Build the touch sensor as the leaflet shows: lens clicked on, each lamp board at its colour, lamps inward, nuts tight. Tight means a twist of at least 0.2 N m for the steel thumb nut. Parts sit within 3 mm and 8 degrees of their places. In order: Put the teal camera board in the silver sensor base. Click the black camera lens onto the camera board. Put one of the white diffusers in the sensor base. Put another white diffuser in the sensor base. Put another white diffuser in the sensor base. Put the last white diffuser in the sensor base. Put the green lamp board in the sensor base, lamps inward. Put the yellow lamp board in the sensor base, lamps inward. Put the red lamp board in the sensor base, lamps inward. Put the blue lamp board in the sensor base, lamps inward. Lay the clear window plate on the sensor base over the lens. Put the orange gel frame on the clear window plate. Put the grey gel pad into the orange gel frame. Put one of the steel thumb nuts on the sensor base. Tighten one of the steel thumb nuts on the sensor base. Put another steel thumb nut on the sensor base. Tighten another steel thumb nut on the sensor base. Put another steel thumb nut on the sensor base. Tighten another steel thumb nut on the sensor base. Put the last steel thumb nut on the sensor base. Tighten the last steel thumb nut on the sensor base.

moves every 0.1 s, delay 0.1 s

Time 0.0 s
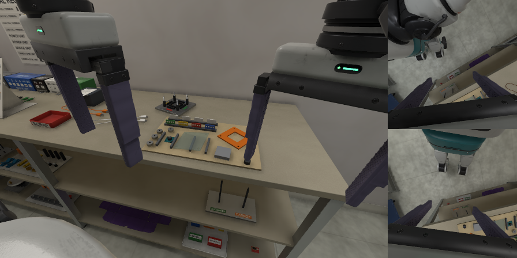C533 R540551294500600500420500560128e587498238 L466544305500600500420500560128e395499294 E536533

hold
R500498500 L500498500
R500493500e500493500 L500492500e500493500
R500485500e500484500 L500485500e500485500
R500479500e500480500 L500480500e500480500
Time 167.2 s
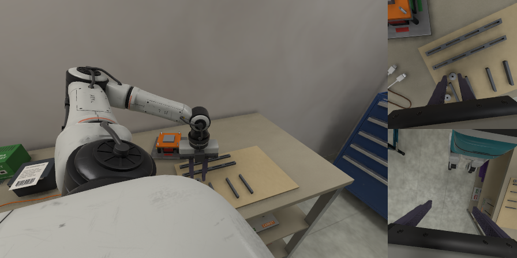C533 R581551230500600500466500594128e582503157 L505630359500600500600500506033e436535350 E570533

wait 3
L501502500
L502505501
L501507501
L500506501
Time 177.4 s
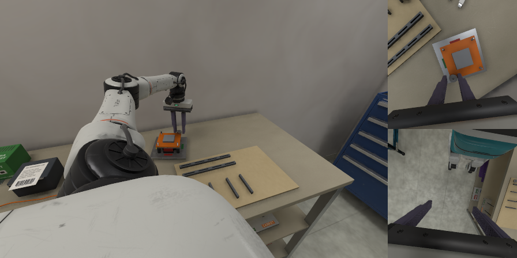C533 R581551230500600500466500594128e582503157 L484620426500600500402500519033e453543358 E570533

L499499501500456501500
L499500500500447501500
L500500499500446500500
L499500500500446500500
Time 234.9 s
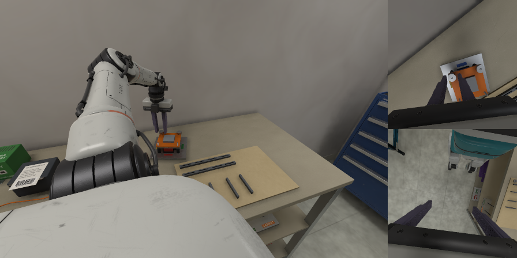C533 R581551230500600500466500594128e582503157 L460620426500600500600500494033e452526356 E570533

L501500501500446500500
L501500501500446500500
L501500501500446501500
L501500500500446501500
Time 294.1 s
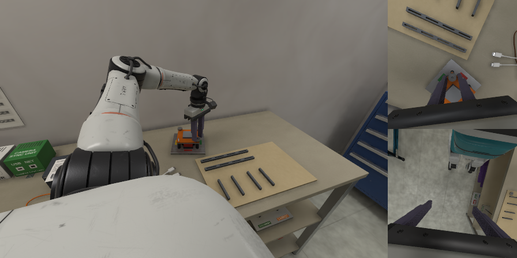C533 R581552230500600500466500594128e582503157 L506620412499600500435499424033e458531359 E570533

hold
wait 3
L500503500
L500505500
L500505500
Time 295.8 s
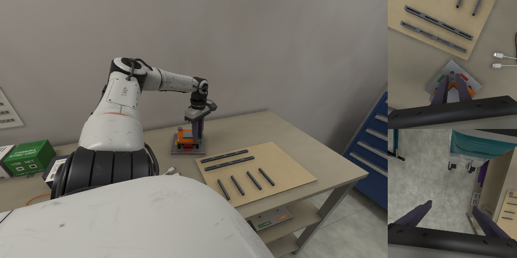C533 R581552230500600500466500594128e582503157 L506622412499600500435499424023e458532359 E570533

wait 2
L500500500501506499500
L500500500501512499500
L500500500500510500500
hold
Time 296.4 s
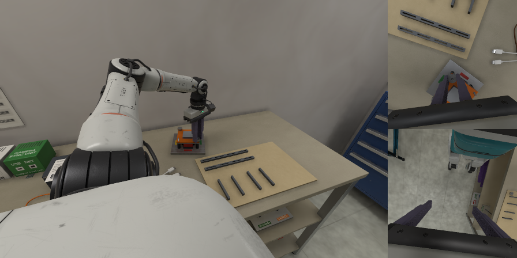C533 R581552230500600500466500594128e582503157 L506622412500600500428500430023e457532359 E570533

hold
L500500500500508500500
L500500500500514500500
L500500500500510500500
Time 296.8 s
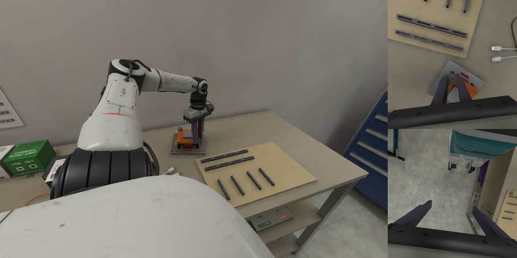C533 R581552230500600500466500594128e582503157 L506622412500600500423500437023e457533359 E570533

hold
L501500500500502500500
hold
hold
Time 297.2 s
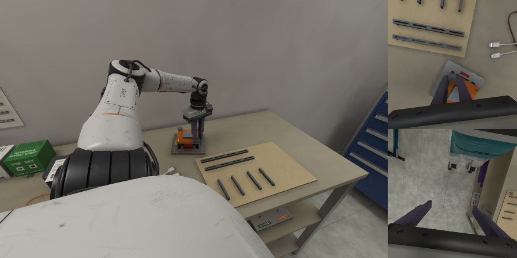C533 R581552230500600500466500594128e582503157 L506622412500600500420500441024e457533359 E570533

L500500500500508500500
L500500500500514500500
L500500500500510500500
hold
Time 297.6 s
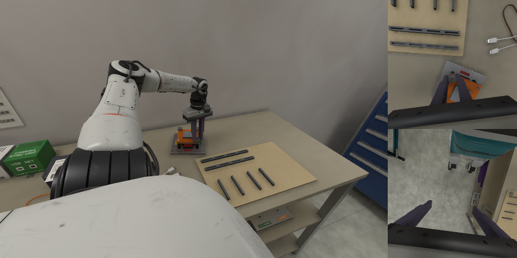C533 R581552230500600500466500594128e582503157 L506622412500600500413500450025e457533359 E570533

hold
L500500500500501500515
L500500500500501500509
hold
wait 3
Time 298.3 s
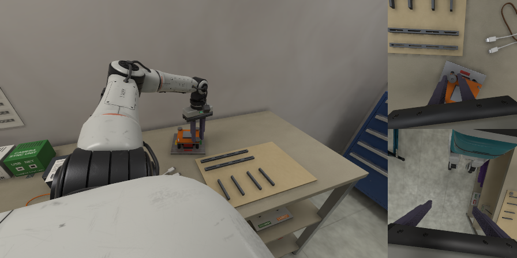C533 R581552230500600500466500594128e582503157 L506622412500600500413500451034e457534359 E570533

L500499500
L501493499
L502486498500499500500
L502481495500494500500
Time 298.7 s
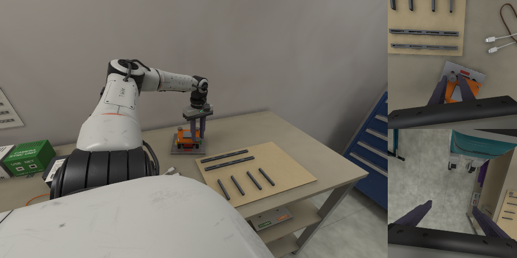C533 R581552230500600500466500594128e582503157 L507619412500600500412500452033e457533359 E570533

L502479490500487500500
L504482483500483500500
L505487478500482500500
L506493475499481500500
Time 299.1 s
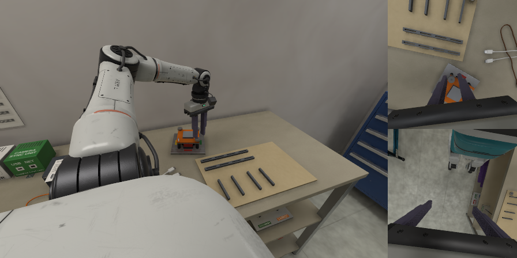C533 R581552230500600500466500594128e582503157 L508611406500600501424500435033e455525357 E570533

L507498474499481500500
L508501475500481500500
L508500475500481500500
L507499474499481500500
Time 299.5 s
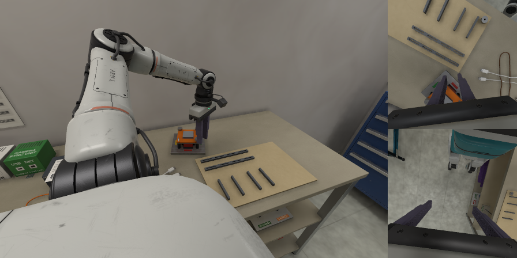C533 R581552230500600500466500594128e582503157 L511610395499600501446500416033e454517354 E570533

L506499473499481500500
L507499473500482500500e503483493
L507499474500482500500e505483493
L508500474499481499500e505486494
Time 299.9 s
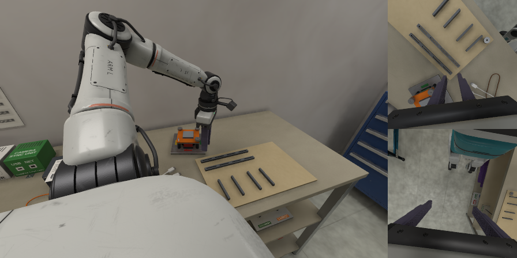C533 R581552230500600500466500594128e582503157 L514610383499600501472500404033e455510351 E570533

L508501473499481499500
L508501473500481500500
L508501474500481500500
L507501475499481500500
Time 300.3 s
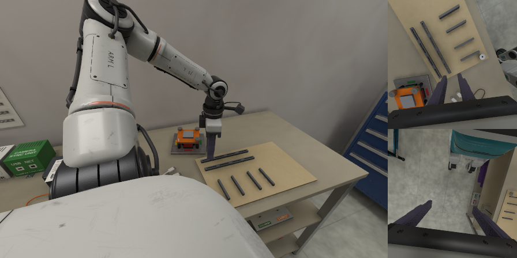C533 R581552230500600500466500594128e582503157 L518610371499600501502501400033e458503348 E570533

L506501475499481500500
L507500475500481499500
L507499474500481499500
L508499474500482500500
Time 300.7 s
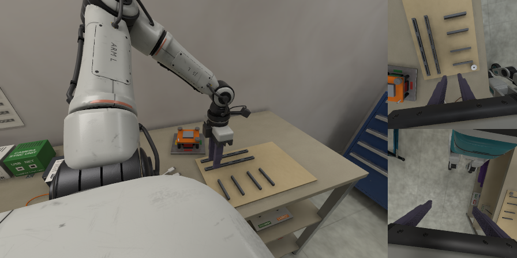C533 R581552230500600500466500594128e582503157 L521610360500600500531500405033e463498346 E570533

L507501474499482500500
L507504474499481500500e510495497
L507507475500481500500e510499500
L506511478500481500500e510504505
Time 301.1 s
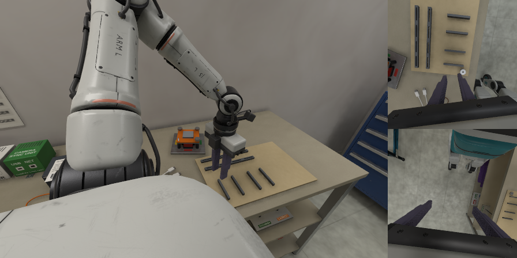C533 R581551230500600500466500594128e582502157 L524611348499600500557500418033e468493343 E570533

L506514481499481499500e512506507
L505519485499481499500e513510509
L503522489500481500500e516511509
L502522492500482500500
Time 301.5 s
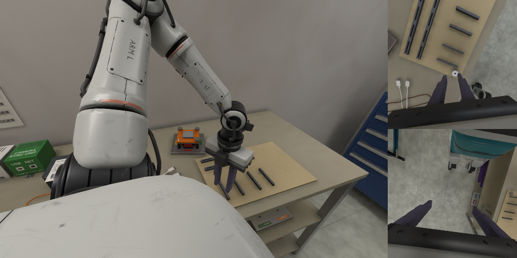C533 R581552230500600500466500594128e582503157 L526619340500600500578500437033e475495345 E570533

L501521494500484500500
L500519497500490500500e511510506
L500515499500496499500e500515510
L500508500500498499500e497510507
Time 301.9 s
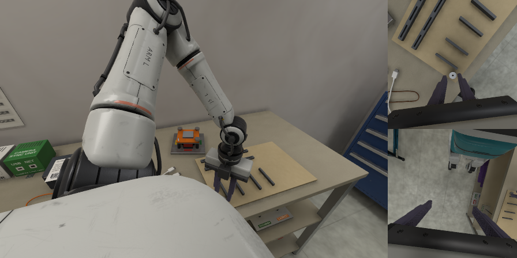C533 R581551230500600500466500594128e582503157 L526628338499600500589500454033e482499348 E570533

hold
hold
L500500500
hold
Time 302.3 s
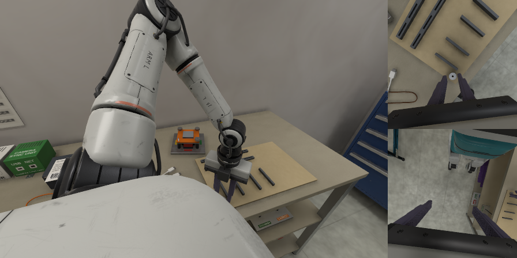C533 R581551230500600500466500594128e582503157 L526629338500600500589500455033e482502350 E570533

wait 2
L501504500
L502509500
L502511500
L501509501
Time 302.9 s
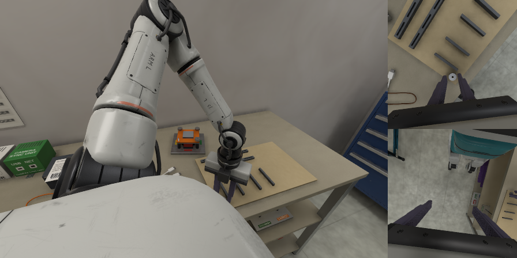C533 R581551230500600500466500594128e582503157 L527631338500600500589500455033e484503350 E570533

L501505500
hold
L500500500
L500500500500500500467
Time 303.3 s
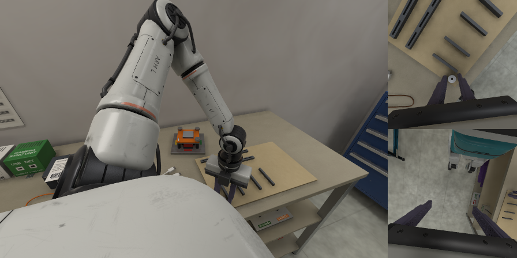C533 R581551230500600500466500594128e582503157 L527633338500600500589500455033e486505351 E570533

L500500500
L500500501
hold
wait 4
L500494500
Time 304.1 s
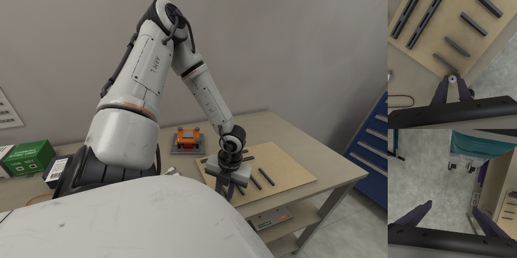C533 R581551230500600500466500594128e582503157 L527633338500600500589500455025e485505351 E570533

L500486499
L499473499500497500500
L498464500500493500500
L497463504500488500500
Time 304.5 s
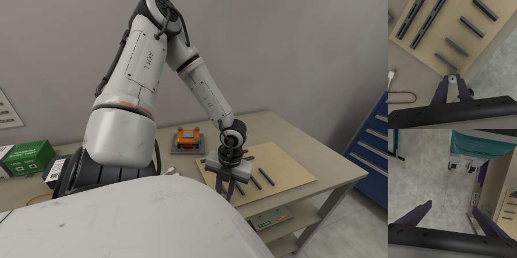C533 R581552230500600500466500594128e582503157 L527627338501600500590499457025e480501349 E570533

L494467509500484501500
L490472516499482501500
L486477522500481501500
L484485527500481501500
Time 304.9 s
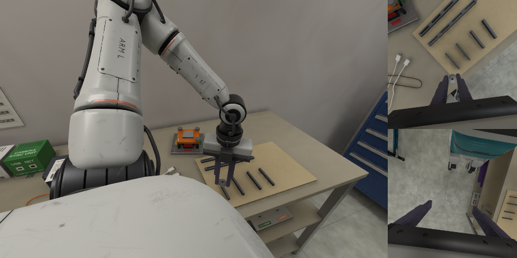C533 R581552230500600500466500594128e582503157 L524612342501600500598499478025e468495344 E570533

L483492530500482501500
L482498531500482500500
L481500531501482500500
L481500531501482501500
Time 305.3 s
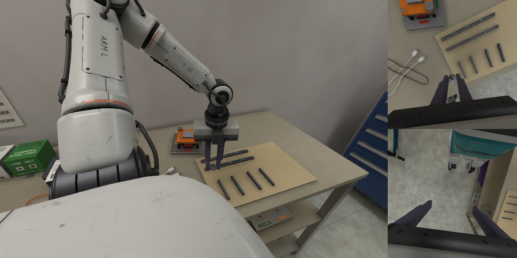C533 R581552230500600500466500594128e582503157 L517607355501600499600499507025e459494341 E570533

L482499531501481501500
L482500531500482501500
L482500531500482500500
L482500531501482500500
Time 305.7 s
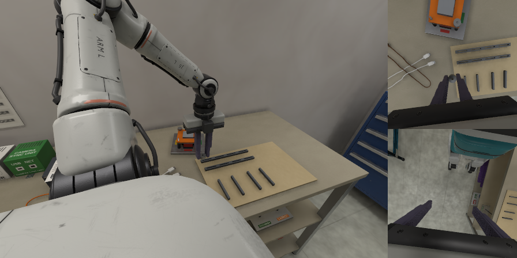C533 R581551230500600500466500594128e582503157 L509607369500600499594500535025e456494341 E570533

L482500531501482500500
L482500530500482501500
L482500530500481501500
L481500531501481500500
